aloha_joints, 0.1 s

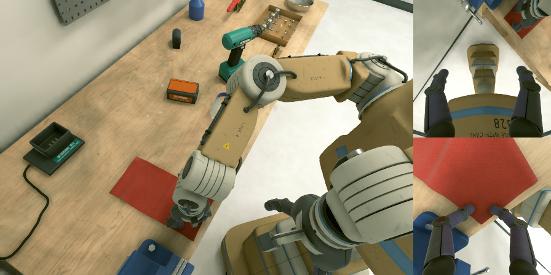R joints 101 4 -117 65 -70 20 -28, 471 -146 17, 0 0 -100, -100 0 0, 28, tips 0 -23 145, 0 22 146. L joints 148 -14 -117 74 -63 64 -90, 347 5 277, 0 0 -100, 0 -100 0, 126, tips 0 75 146, 0 -74 147. Torso joints 503. Camera 536 38 709, -22 -52 -82, -96 27 9
[2.577, -0.250, -2.047, 1.295, -1.103, 1.109, -1.563, 1.00, 0.000, 0.075, 0.146, 0.000, -0.074, 0.147, 1.762, 0.066, -2.035, 1.126, -1.229, 0.342, -0.490, 0.22, 0.000, -0.023, 0.145, 0.000, 0.022, 0.146, 0.503]

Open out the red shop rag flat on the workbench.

[2.577, -0.250, -2.047, 1.296, -1.104, 1.109, -1.563, 1.00, 0.000, 0.075, 0.146, 0.000, -0.074, 0.147, 1.762, 0.067, -2.035, 1.126, -1.228, 0.342, -0.489, 0.07, 0.000, -0.015, 0.143, 0.000, 0.010, 0.143, 0.503]
